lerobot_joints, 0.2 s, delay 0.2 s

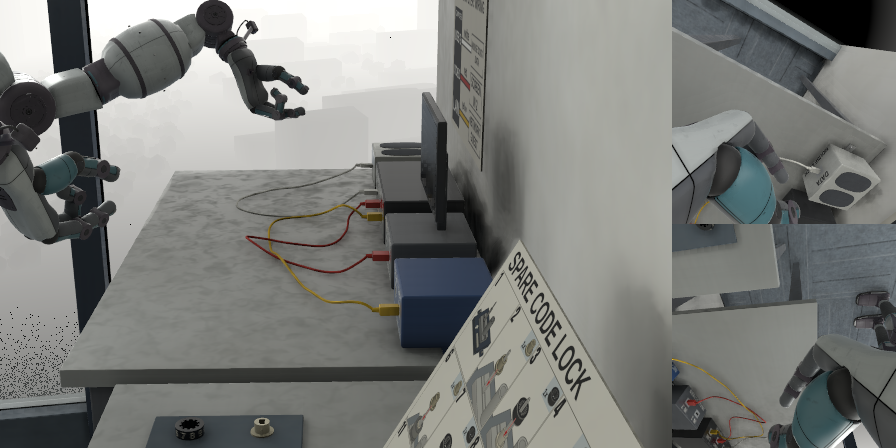R joints 0 41 16 114 84 -80 142, 546 -359 219, 61 78 -9, -19 4 -98, 12, tips 22 35 153, 23 81 155, 9 55 92. L joints 33 20 24 80 43 -88 132, 782 506 171, 86 -48 -16, 18 -1 98, 12, tips 22 -35 153, 23 -81 155, 9 -55 93. Torso joints 566. Base. Camera 809 -1551 556, 2 95 -31, 100 -3 -1
{"right_j1.pos": -0.2, "right_j2.pos": 41.3, "right_j3.pos": 16.1, "right_j4.pos": 114.1, "right_j5.pos": 83.9, "right_j6.pos": -80.4, "right_j7.pos": 142.4, "right_grip.pos": 10, "right_thumb_x.pos": 21.9, "right_thumb_y.pos": 35.0, "right_thumb_z.pos": 152.9, "right_index_x.pos": 23.0, "right_index_y.pos": 80.9, "right_index_z.pos": 154.7, "right_middle_x.pos": 8.6, "right_middle_y.pos": 54.5, "right_middle_z.pos": 92.4, "left_j1.pos": 33.4, "left_j2.pos": 19.8, "left_j3.pos": 24.2, "left_j4.pos": 79.9, "left_j5.pos": 43.3, "left_j6.pos": -87.5, "left_j7.pos": 131.9, "left_grip.pos": 10, "left_thumb_x.pos": 21.6, "left_thumb_y.pos": -35.1, "left_thumb_z.pos": 153.0, "left_index_x.pos": 23.0, "left_index_y.pos": -80.8, "left_index_z.pos": 155.0, "left_middle_x.pos": 8.9, "left_middle_y.pos": -54.5, "left_middle_z.pos": 93.1, "t1.pos": 566.4, "forward.pos": 0.0, "left.pos": 0.0, "turn_left.pos": 0.0}

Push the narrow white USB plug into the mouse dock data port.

{"right_j1.pos": -0.2, "right_j2.pos": 41.3, "right_j3.pos": 16.0, "right_j4.pos": 114.2, "right_j5.pos": 83.8, "right_j6.pos": -80.4, "right_j7.pos": 142.5, "right_grip.pos": 10, "right_thumb_x.pos": 22.0, "right_thumb_y.pos": 34.9, "right_thumb_z.pos": 153.2, "right_index_x.pos": 22.8, "right_index_y.pos": 81.4, "right_index_z.pos": 154.7, "right_middle_x.pos": 8.6, "right_middle_y.pos": 54.7, "right_middle_z.pos": 92.3, "left_j1.pos": 32.9, "left_j2.pos": 20.0, "left_j3.pos": 24.9, "left_j4.pos": 82.0, "left_j5.pos": 44.2, "left_j6.pos": -89.4, "left_j7.pos": 132.5, "left_grip.pos": 10, "left_thumb_x.pos": 21.3, "left_thumb_y.pos": -34.8, "left_thumb_z.pos": 153.1, "left_index_x.pos": 22.7, "left_index_y.pos": -80.6, "left_index_z.pos": 154.2, "left_middle_x.pos": 8.5, "left_middle_y.pos": -54.3, "left_middle_z.pos": 92.7, "t1.pos": 566.3, "forward.pos": 0.0, "left.pos": 0.0, "turn_left.pos": 0.0}
